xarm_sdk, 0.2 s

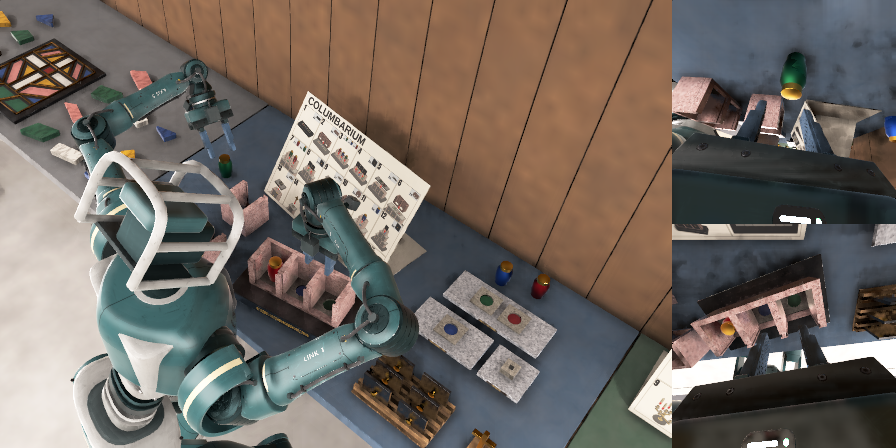R 349 -40 181, 0 1 -100, 35 -94 -1, 41. L 375 465 96, -1 -63 -78, 100 -2 0, 48. Base. Camera -144 -752 1308, 39 53 -75, 83 -56 4
right.set_servo_cartesian([348.9, -39.5, 181.0, -179.7, -0.1, 20.3])
right.set_gripper_position(316)
left.set_servo_cartesian([375.0, 464.6, 95.9, 179.9, 38.7, 88.6])
left.set_gripper_position(370)
base.move(0.0, 0.0, 0.0)

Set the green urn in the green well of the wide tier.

right.set_servo_cartesian([361.6, -73.1, 183.6, -180.0, -0.1, 18.8])
left.set_servo_cartesian([374.3, 464.2, 96.7, 179.9, 33.8, 83.1])
